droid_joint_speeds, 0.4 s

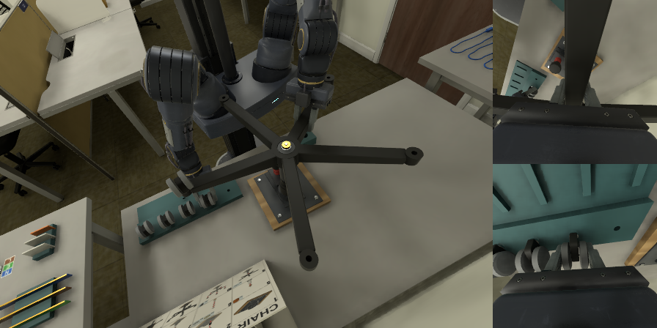R joints 5 57 -48 137 -35 -50 22, 305 -372 728, 41 -12 -90, 29 96 0, 43. L joints -43 35 -16 105 2 40 -41, 423 -27 942, 10 -24 -97, 93 36 0, 32. Torso joints 495. Base. Camera 756 -364 1426, -56 22 -80, 57 80 -18

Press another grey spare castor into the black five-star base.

[-0.07, -0.17, -0.06, 0.07, -0.08, 0.10, 0.01, 0.69, 0.00, 0.00, 0.00, 0.00, 0.00, 0.00, 0.00, 1.00, 0.000, 0.000, 0.000, 0.000]
